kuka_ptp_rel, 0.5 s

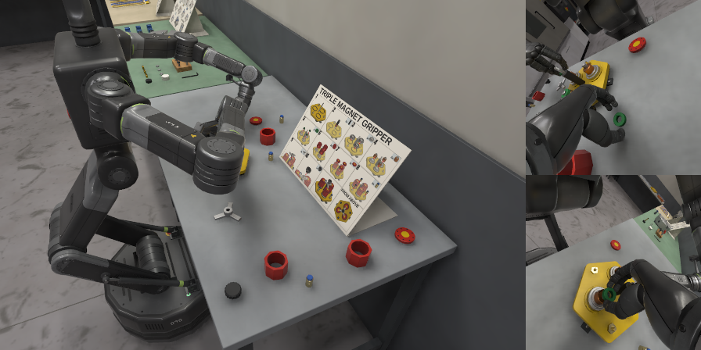R joints 80 60 -94 128 102 -54 -46, 278 -130 919, 0 0 -100, -26 97 0, 22, tips 14 24 124, 23 61 125, 6 61 125, -10 43 56, -22 42 51. L joints 76 22 -92 72 115 -85 -104, 418 70 848, 0 0 -100, 86 50 0, 46, tips 15 -17 124, 24 -77 126, 6 -77 126, -10 -40 66, -21 -39 59. Torso joints 316. Base. Camera 59 -1040 1597, 30 70 -65, 92 -40 0

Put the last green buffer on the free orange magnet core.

R: PTP_REL {A1 -1.80, A2 -0.50, A3 -0.81, A4 -1.00, A5 -1.60, A6 1.23, A7 -0.86}
R: GRIP(7.2)
L: PTP_REL {A1 -1.40, A2 -0.68, A3 -0.16, A4 -1.57, A5 -0.85, A6 0.59, A7 -1.20}
